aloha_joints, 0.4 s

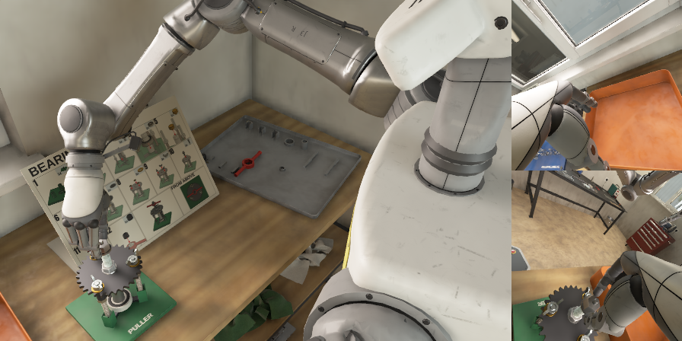R joints 104 35 -129 83 1 45 67, 594 15 211, 1 4 -100, -44 90 3, 17, tips 15 27 135, 17 74 136, 7 47 79, -11 43 71. L joints 34 62 -12 127 53 -100 51, 596 376 341, 0 0 -100, -99 -11 0, 104, tips 9 10 133, 25 -112 135, 6 -113 135, -11 -113 131. Torso joints 784. Base. Camera 87 409 854, 33 -70 -63, -91 -42 0
[0.596, 1.090, -0.210, 2.217, 0.927, -1.737, 0.896, 1.00, 0.009, 0.010, 0.133, 0.025, -0.112, 0.135, 0.006, -0.113, 0.135, -0.011, -0.113, 0.131, 1.823, 0.604, -2.259, 1.443, 0.025, 0.780, 1.178, 0.16, 0.015, 0.027, 0.135, 0.017, 0.074, 0.136, 0.007, 0.047, 0.079, -0.011, 0.043, 0.071, 0.784, 0.000, 0.000, 0.000]

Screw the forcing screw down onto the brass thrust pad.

[0.596, 1.090, -0.210, 2.216, 0.927, -1.736, 0.896, 1.00, 0.009, 0.010, 0.133, 0.025, -0.112, 0.135, 0.006, -0.113, 0.135, -0.011, -0.113, 0.131, 1.821, 0.600, -2.260, 1.435, 0.028, 0.788, 1.181, 0.11, 0.016, 0.032, 0.135, 0.017, 0.070, 0.136, 0.007, 0.047, 0.079, -0.011, 0.043, 0.071, 0.784, 0.000, 0.000, 0.001]
